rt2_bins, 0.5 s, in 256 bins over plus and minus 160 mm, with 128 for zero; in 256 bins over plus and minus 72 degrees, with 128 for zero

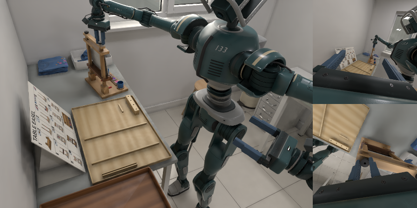R 401 -549 361, 0 0 -100, 60 -80 0, 24. L 301 380 443, 34 -93 14, -94 -35 0, 110. Base. Camera 775 634 876, -43 -66 -61, -86 51 6

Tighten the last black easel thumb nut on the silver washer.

0 128 128 128 128 128 127 166 128 128 128 128 128 128 0 128 128 128
